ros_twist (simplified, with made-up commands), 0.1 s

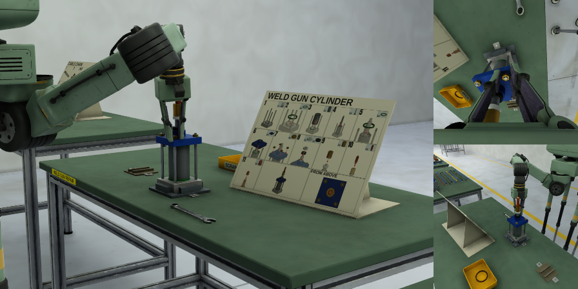R 627 29 171, 10 11 -99, -95 31 -7, 19. Base. Camera -193 -1353 408, 56 81 -17, 82 -57 0

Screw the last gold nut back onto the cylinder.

twist: {linear: {x: 0.014, y: -0.005, z: 0.000}, angular: {x: -0.20, y: -0.21, z: 1.85}}
gripper: {position: 0.019}
cmd_vel: {linear: {x: 0.000, y: 0.000}, angular: {z: 0.00}}
